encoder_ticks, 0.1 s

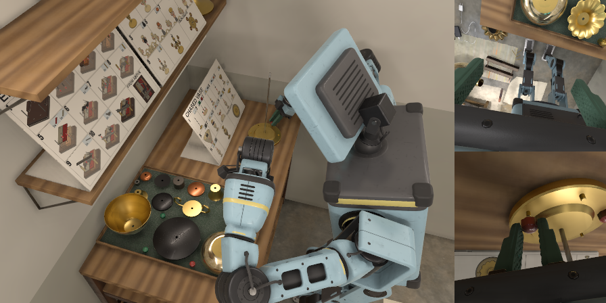R joints 74 93 -98 91 -52 27 -61, 377 -569 43, 47 26 -85, -49 87 0, 20. L joints 119 40 -66 122 117 -111 89, 327 164 410, 0 0 -100, 0 -100 0, 110. Torso joints 482. Base. Camera 235 755 1274, 18 -65 -74, -97 -26 -1
2893,3103,938,3087,1453,2359,1355,20,3400,2506,1295,3435,3380,787,3060,110,482,0,0,2048

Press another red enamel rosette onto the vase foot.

2889,3097,934,3081,1463,2352,1345,0,3400,2506,1295,3435,3380,787,3060,110,482,0,0,2048
